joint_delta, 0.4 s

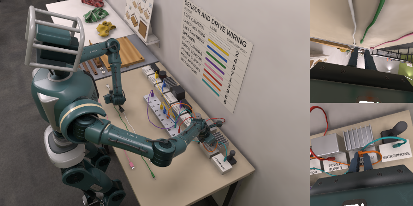R joints 78 47 -100 75 66 -45 41, 628 -326 79, 50 0 -86, -1 -100 0, 12. L joints 86 18 -141 113 75 -102 14, 291 286 49, 1 85 -53, -100 2 0, 19. Torso joints 438. Base. Camera -12 -936 1167, 33 64 -70, 89 -46 0

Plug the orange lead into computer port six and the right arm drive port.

R491486502476503509492488
